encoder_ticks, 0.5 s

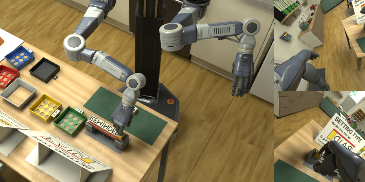R joints 9 83 -96 72 48 -83 94, 596 -36 106, 0 0 -100, 91 -42 0, 24, tips 15 20 124, 15 74 125, 7 44 74, -10 40 66, -22 40 59. L joints -14 105 74 107 -71 -102 -89, 422 399 299, 0 0 -100, -100 0 0, 96, tips 15 12 123, 21 -106 124, 4 -106 125, -13 -107 122, -28 -104 102. Torso joints 630. Base. Camera 1327 100 1408, -59 -7 -81, -13 99 1
2155,2990,953,2872,2590,1106,3117,24,15,20,124,15,74,125,7,44,74,-10,40,66,-22,40,59,1887,3241,2895,3265,1236,890,1033,96,15,12,123,21,-106,124,4,-106,125,-13,-107,122,-28,-104,102,630,0,0,2048

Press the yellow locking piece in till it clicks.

2154,2979,949,2866,2581,1114,3120,24,15,20,124,15,74,125,7,44,74,-10,40,66,-22,39,59,1887,3241,2896,3263,1237,891,1035,96,15,12,123,21,-106,124,4,-106,125,-13,-107,122,-28,-104,102,630,0,0,2048
